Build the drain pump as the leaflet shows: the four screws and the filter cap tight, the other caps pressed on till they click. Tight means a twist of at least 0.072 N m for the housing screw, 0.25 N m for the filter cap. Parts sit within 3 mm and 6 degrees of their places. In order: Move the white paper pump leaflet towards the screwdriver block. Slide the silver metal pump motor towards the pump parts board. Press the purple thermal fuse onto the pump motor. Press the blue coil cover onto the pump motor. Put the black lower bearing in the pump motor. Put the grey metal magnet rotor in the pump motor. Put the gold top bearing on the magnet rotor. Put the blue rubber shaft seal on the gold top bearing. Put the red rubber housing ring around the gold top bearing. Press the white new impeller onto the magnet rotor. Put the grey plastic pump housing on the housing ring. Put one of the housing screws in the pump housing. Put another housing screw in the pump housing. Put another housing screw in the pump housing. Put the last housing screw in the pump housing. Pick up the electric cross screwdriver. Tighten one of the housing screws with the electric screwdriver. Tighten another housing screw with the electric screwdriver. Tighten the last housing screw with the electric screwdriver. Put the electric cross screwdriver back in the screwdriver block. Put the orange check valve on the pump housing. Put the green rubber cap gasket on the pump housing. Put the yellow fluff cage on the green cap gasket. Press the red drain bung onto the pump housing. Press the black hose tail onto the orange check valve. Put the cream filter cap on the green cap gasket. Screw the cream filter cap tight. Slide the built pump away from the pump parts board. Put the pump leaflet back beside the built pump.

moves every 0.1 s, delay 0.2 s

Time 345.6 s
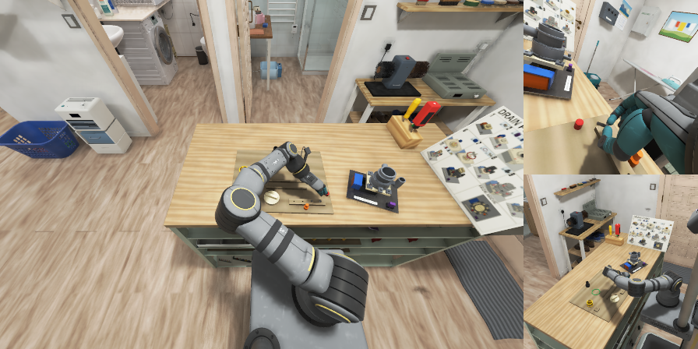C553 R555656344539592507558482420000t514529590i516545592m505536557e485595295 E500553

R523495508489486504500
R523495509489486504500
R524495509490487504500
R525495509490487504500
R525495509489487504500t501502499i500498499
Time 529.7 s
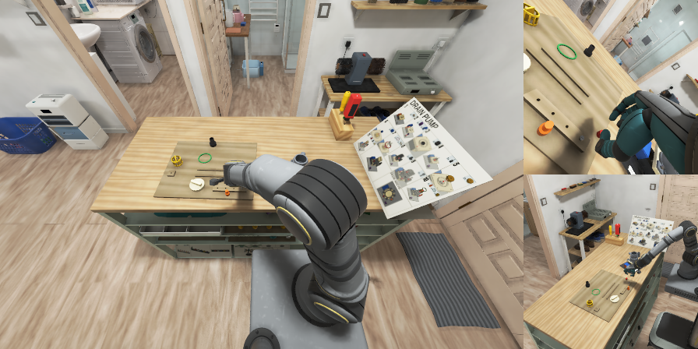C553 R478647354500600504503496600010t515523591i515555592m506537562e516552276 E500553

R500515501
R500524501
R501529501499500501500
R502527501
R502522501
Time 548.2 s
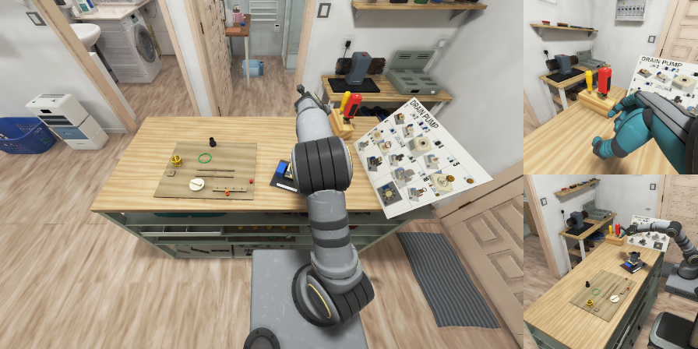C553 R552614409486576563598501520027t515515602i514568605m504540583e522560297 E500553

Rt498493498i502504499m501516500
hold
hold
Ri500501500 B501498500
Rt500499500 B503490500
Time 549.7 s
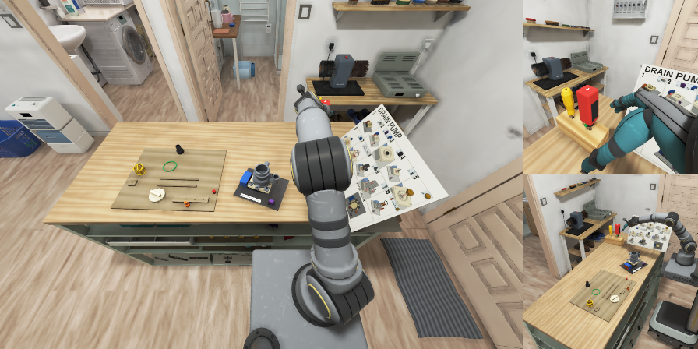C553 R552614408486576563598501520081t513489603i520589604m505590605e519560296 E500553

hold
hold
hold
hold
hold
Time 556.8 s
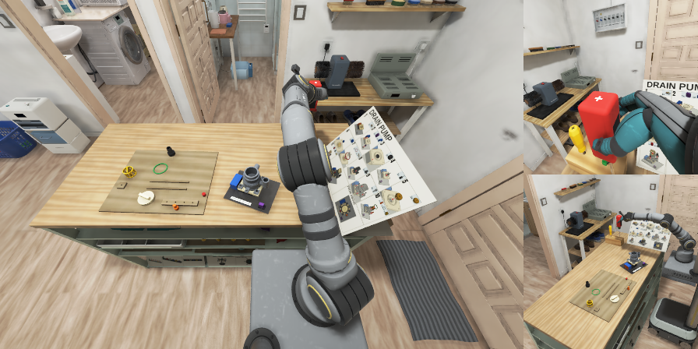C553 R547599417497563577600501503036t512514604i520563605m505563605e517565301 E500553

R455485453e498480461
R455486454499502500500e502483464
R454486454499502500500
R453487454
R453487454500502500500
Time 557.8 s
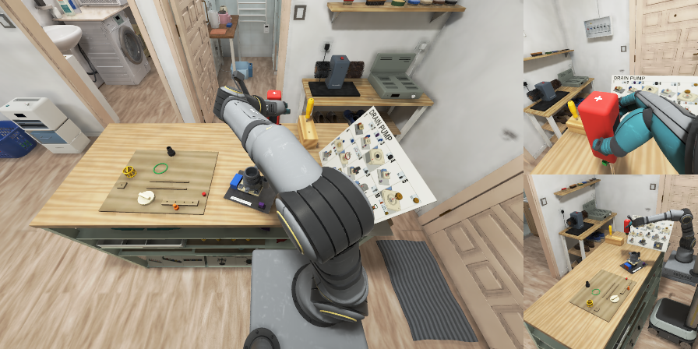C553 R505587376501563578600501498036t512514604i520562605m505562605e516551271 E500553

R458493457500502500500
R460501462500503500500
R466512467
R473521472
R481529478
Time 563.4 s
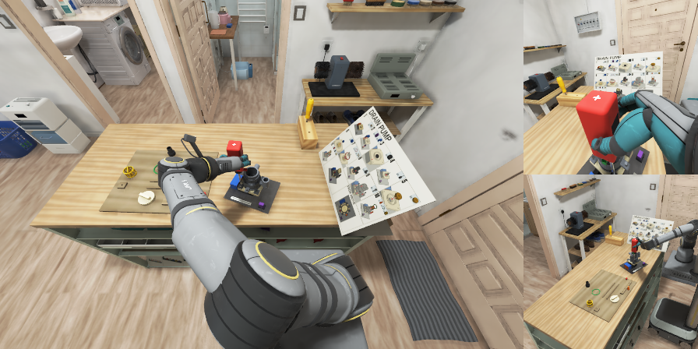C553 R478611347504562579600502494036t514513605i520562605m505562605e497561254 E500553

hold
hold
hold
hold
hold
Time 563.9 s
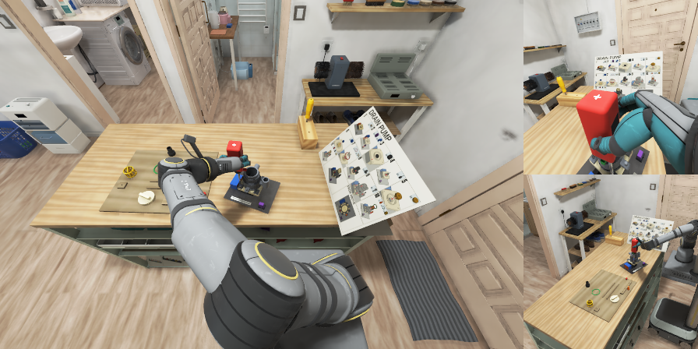C553 R478612347504562579600502494036t515513605i520562605m505562605e497561254 E500553

Rt499531491m500486496
hold
hold
hold
hold
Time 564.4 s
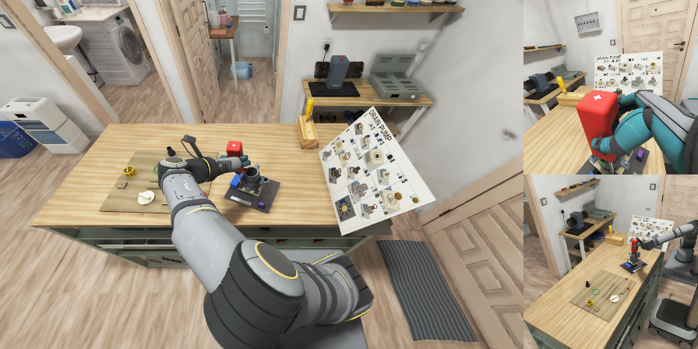C553 R478612347504562579600502494036t515513605i520562605m506562605e497561254 E500553

R501504501
hold
hold
R501504502
hold
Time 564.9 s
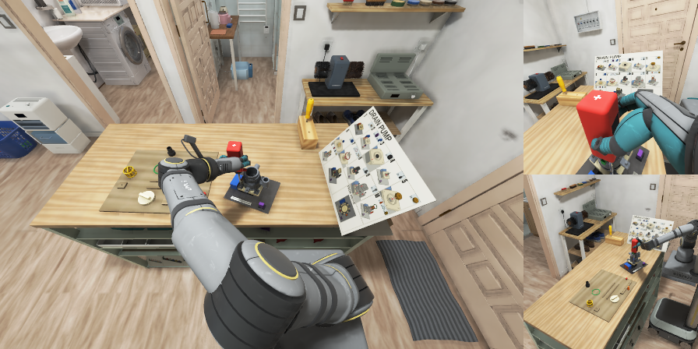C553 R477612347504562579600502494036t514513605i520562605m506562605e497561254 E500553

hold
hold
hold
R500505502
hold
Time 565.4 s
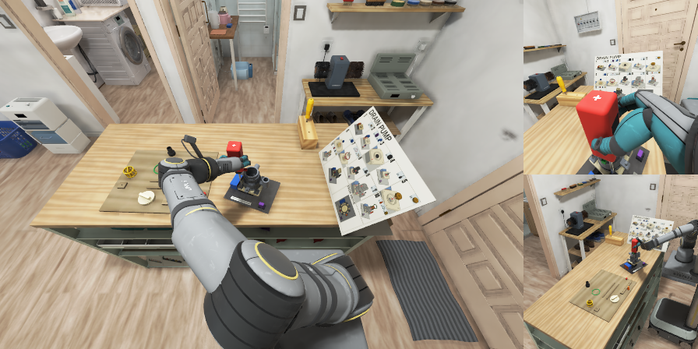C553 R478612347504562579600502494036t514513605i520562605m507562605e497561254 E500553

hold
hold
hold
hold
hold
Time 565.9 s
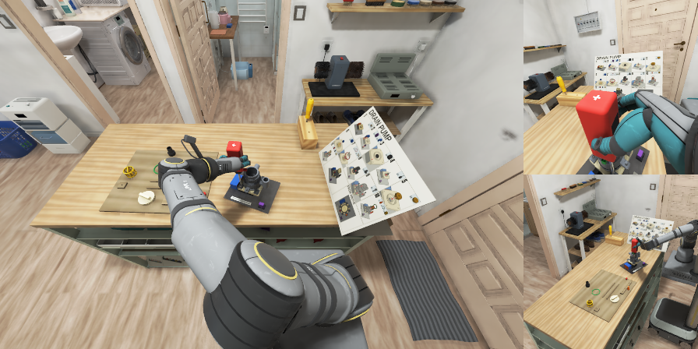C553 R477612347504562579600502494036t514513605i521562605m507562605e497561254 E500553

hold
Re497504498
hold
hold
hold
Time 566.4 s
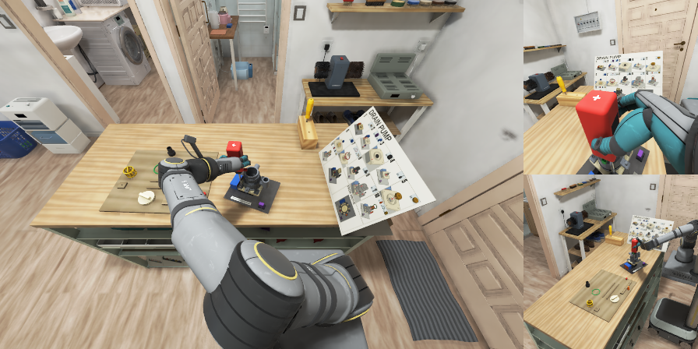C553 R477612347504562579600502494036t514513605i521562605m507562605e496562254 E500553

hold
hold
hold
hold
Re501498503
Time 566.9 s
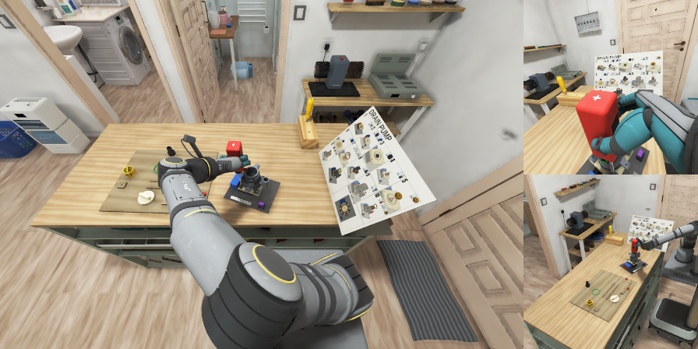C553 R477612347504562579600502494036t514513605i521562605m507562605e496562253 E500553

hold
R501505502
hold
hold
hold
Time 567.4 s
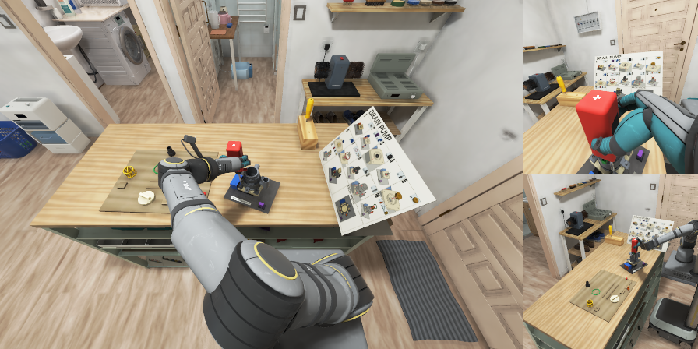C553 R477612347504562579600502494036t514513605i521562605m507562605e497561254 E500553

hold
R501506502
hold
hold
hold
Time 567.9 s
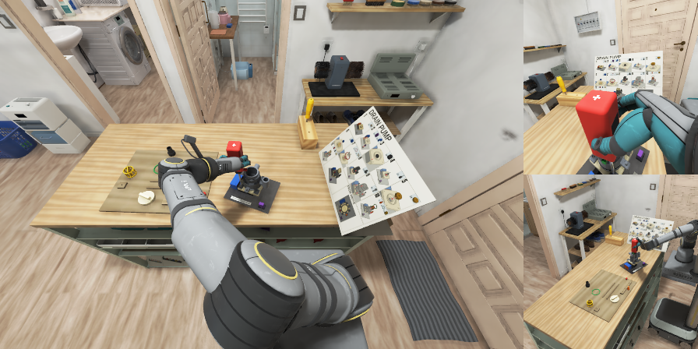C553 R478612347504562579600502494036t514513605i521562605m507562605e497561254 E500553

hold
R500506501
hold
hold
R500506502
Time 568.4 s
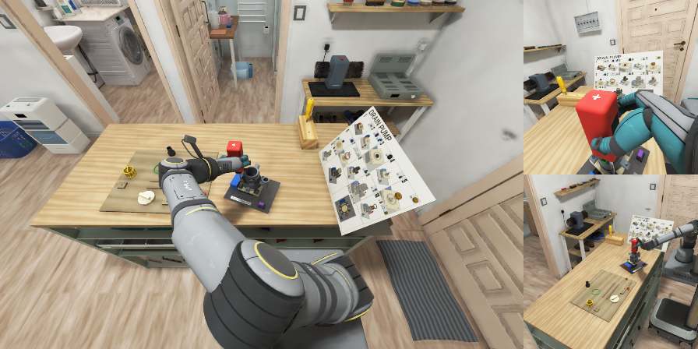C553 R478612347504562579600502494036t514513605i521562605m507562605e497561254 E500553

hold
hold
hold
hold
hold
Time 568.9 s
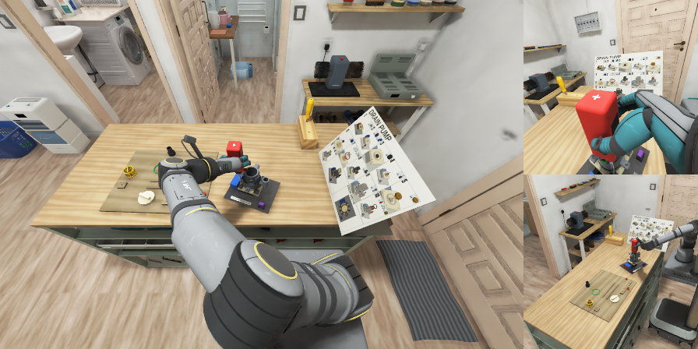C553 R477612347504562579600502494036t515513605i521562605m507562605e497562254 E500553

hold
hold
hold
hold
Re496504497
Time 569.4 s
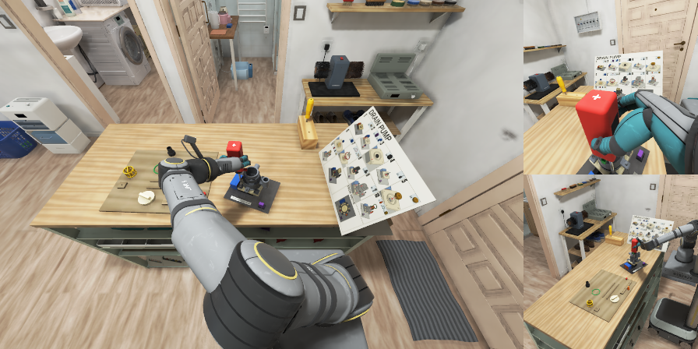C553 R477612347504562579600502494036t515513605i521562605m507562605e497562254 E500553

hold
hold
R500507502t501531491m498485495
hold
hold
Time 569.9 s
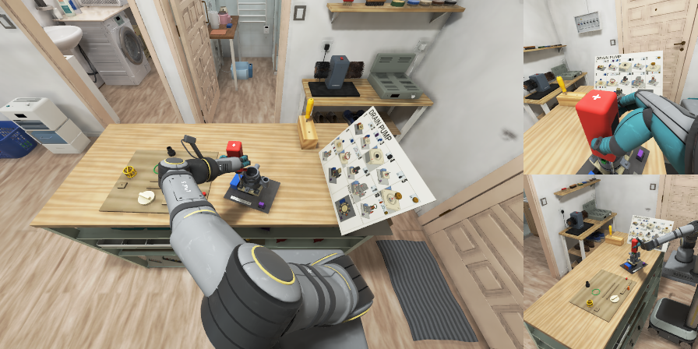C553 R477612347504562579600502494036t515513605i521562605m507562605e496562253 E500553

hold
hold
hold
hold
hold
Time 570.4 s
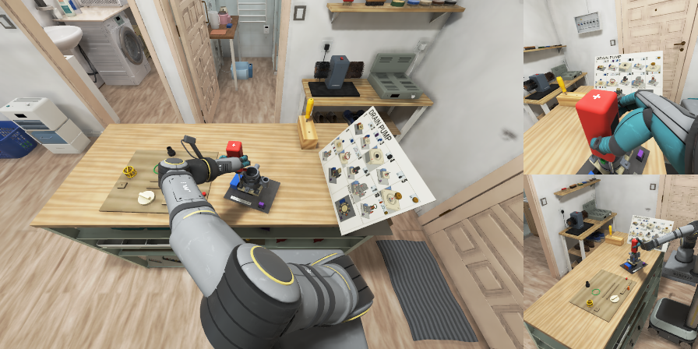C553 R477612347504562579600501494036t516513605i521562605m506562605e496562253 E500553

hold
hold
R500500502e504496503
R500494502e506494504
R500489502
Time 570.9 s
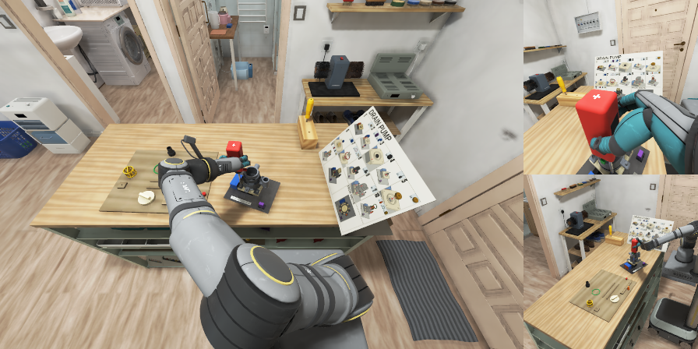C553 R477612347504562579600501494036t516513605i521562605m506562605e496562253 E500553

R501487501
R502490500
R502495500
Rt504531491
hold
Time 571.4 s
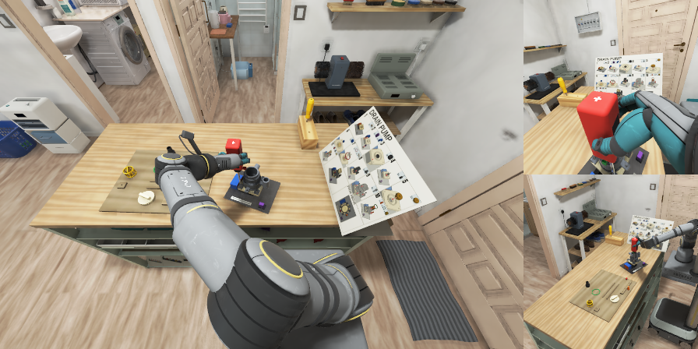C553 R477609347504562578600502494036t513513605i520562605m505562605e498560253 E500553

hold
R502502501
R502504501500500501500
R502505501
R501504500
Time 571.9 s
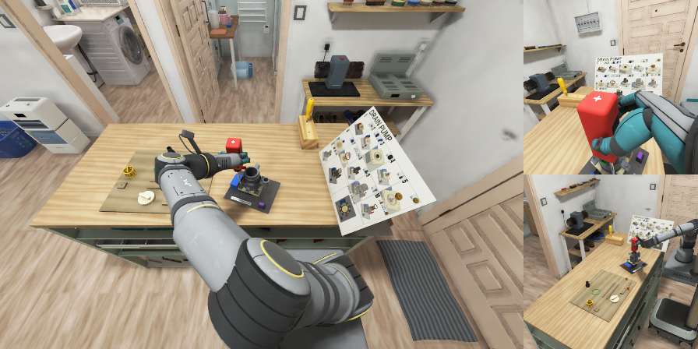C553 R477609347504562578600502494036t513513605i520562605m505562605e498560254 E500553

R501504500
R501504500t505531491
R501505501
R501505501
R501504500
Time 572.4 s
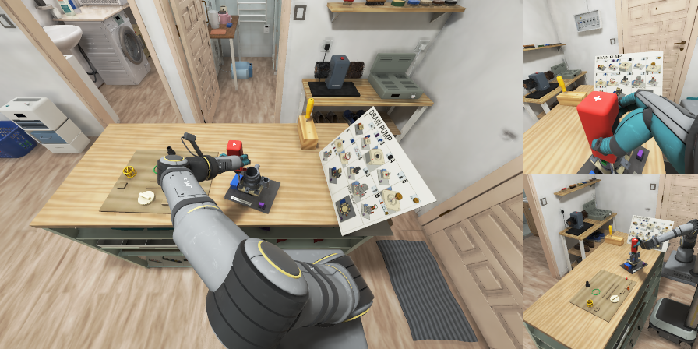C553 R478611347503562578600503494036t514513605i520562605m505562605e498561254 E500553

R501502500e497503497
hold
hold
hold
R501495500
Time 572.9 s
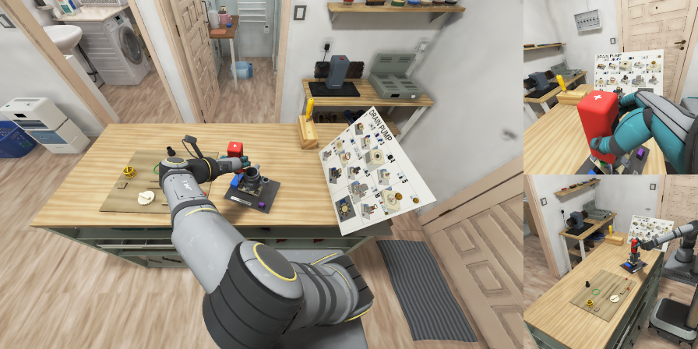C553 R478613347503562578600503494036t515513605i520562605m505561605e497562253 E500553

R501490500e506495503
R501487500
R502487501
R501491501
hold
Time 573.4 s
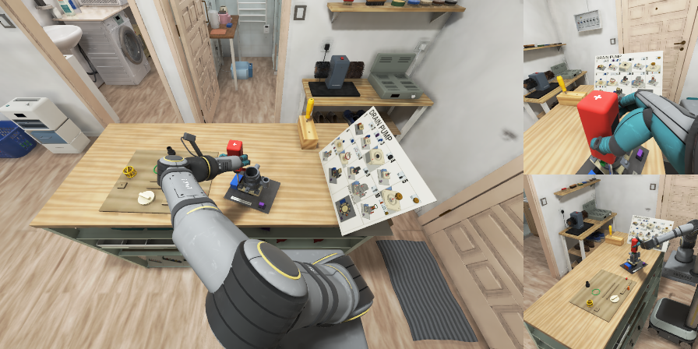C553 R477610347503562578600503494036t515513605i520562605m505561605e498561254 E500553

hold
hold
R502500501500500498500
R502502501499500497500t502531491e494505498
R502504500499500497500e493506497
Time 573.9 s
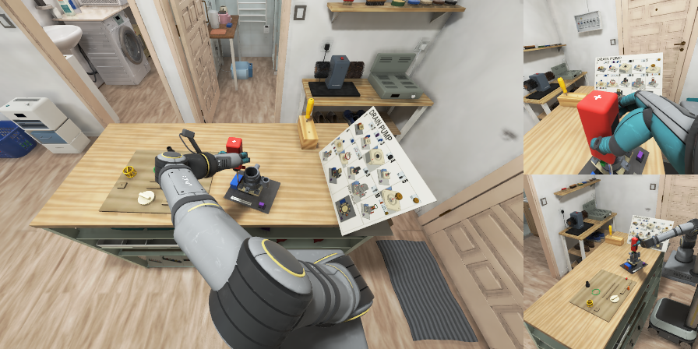C553 R477608347503562578600503494036t515513605i520562605m505561605e499560254 E500553

R501505500499500497500
R501504500
hold
R501501500
hold
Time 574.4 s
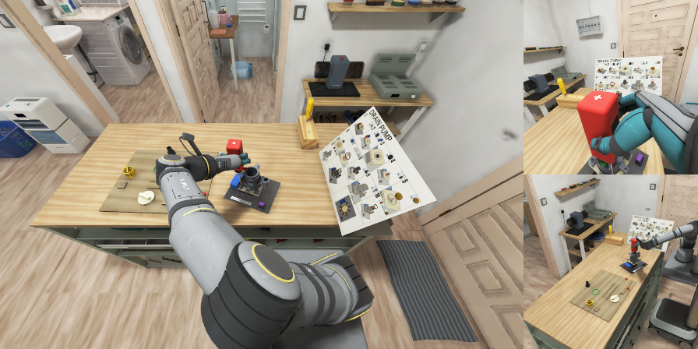C553 R478610347506563577600498494036t515513605i520562605m505561605e496562253 E500553

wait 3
R501500500
R501501501
R501502501
R501502501
R501502500e497503497
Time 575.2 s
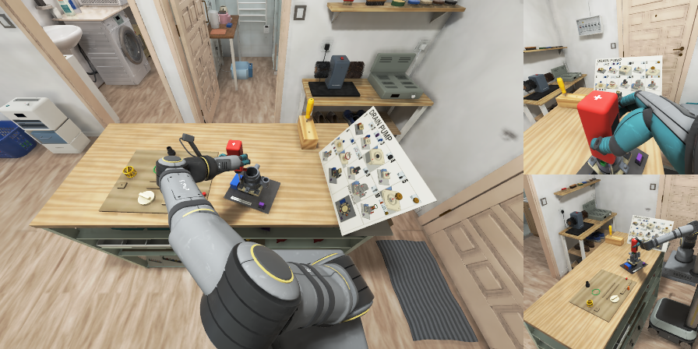C553 R478611347506563577600498494036t515513605i520562605m505561605e496562253 E500553

Re497503497
R501501500
hold
R501501501
hold
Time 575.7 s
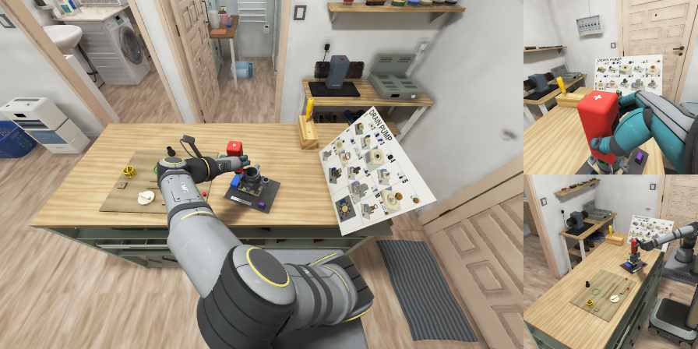C553 R478612347506563577600498494036t515513605i520562605m505561605e495563252 E500553

Rt501531491
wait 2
R501501500
hold
R502502501
R502502501
R502503501
hold
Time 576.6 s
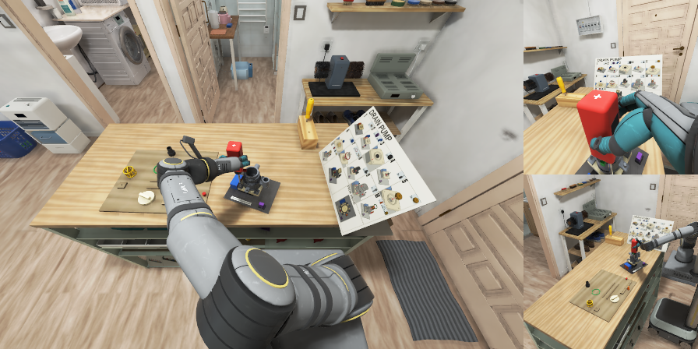C553 R477612347506563578600498494036t516513605i520562605m505561605e495564252 E500553

hold
hold
hold
hold
hold
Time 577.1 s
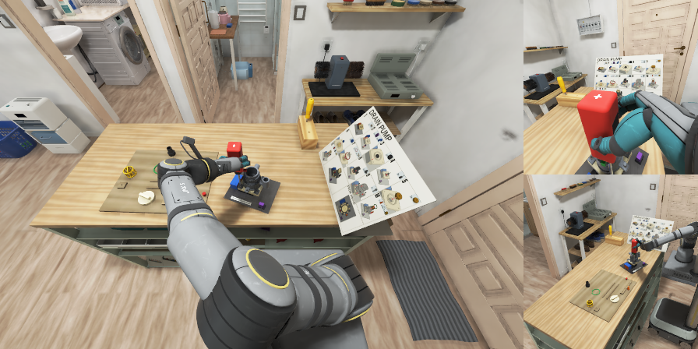C553 R477612347505563578600498494036t515513605i520562605m506562605e495563252 E500553

hold
hold
hold
hold
hold
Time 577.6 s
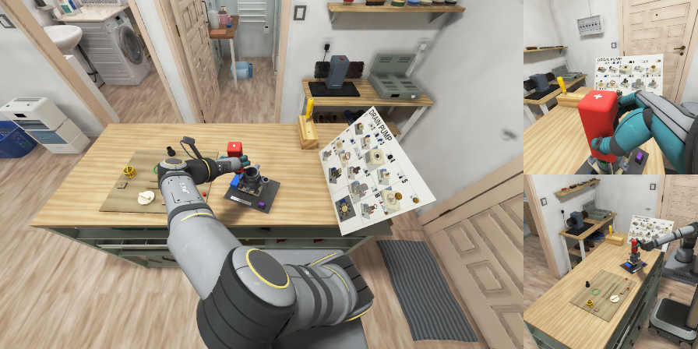C553 R477612347505563578600498495036t514514604i520562605m506563606e495563252 E500553

R501503502
hold
hold
Rt501530491m499483493
hold
